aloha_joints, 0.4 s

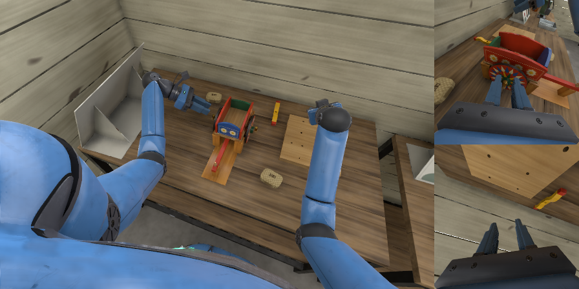R joints -9 26 102 -8 -74 -24, 722 -140 169, 82 1 -58, -30 86 -42, 38. L joints 27 34 76 64 -110 103, 618 272 125, 22 -84 -50, -97 -26 -1, 24. Torso joints 576. Base. Head 21 55. Camera 98 26 691, 53 21 -82, 36 -93 0
[0.463, 0.597, 1.333, 1.122, -1.914, 1.790, 0.26, -0.161, 0.455, 1.782, -0.132, -1.287, -0.414, 0.40, 0.576, 0.000, 0.000, 0.000, 0.367, 0.961]

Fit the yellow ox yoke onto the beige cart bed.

[0.463, 0.596, 1.334, 1.122, -1.915, 1.791, 0.26, -0.205, 0.463, 1.703, -0.178, -1.211, -0.767, 0.40, 0.576, 0.000, 0.000, 0.000, 0.367, 0.961]
